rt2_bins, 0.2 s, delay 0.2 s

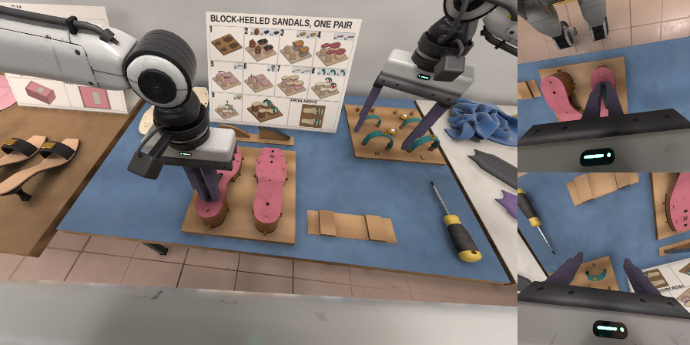R 501 -270 128, 0 0 -100, 50 87 0, 98. L 343 117 90, -3 1 -100, 7 100 0, 14. Head 3 55. Camera 142 3 462, 57 3 -82, 5 -100 0

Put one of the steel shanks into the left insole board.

0 128 128 128 128 128 128 60 128 128 128 128 128 128 208 128 128
